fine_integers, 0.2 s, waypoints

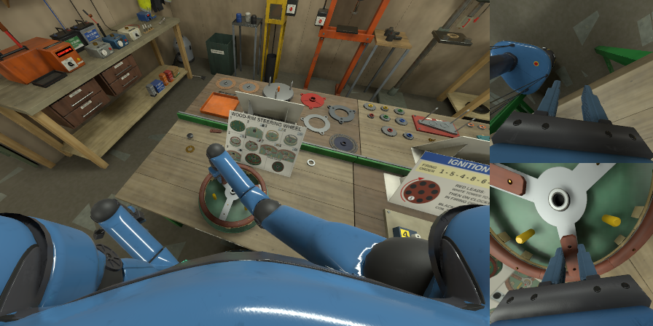R 511 110 89, 0 0 -100, -64 77 0, 25. L 273 441 101, 0 0 -100, 88 48 0, 40. Base. Camera 101 -1 848, 55 -1 -83, -2 -100 0
51126,11037,8865,10759,-29490,24,2538,27327,44103,10137,-16047,-27004,-7,4046,0,0,0

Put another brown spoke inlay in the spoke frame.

51526,11030,8265,10654,-29552,4,38,27317,44116,10214,-16047,-27002,-13,4046,32,-20,-8
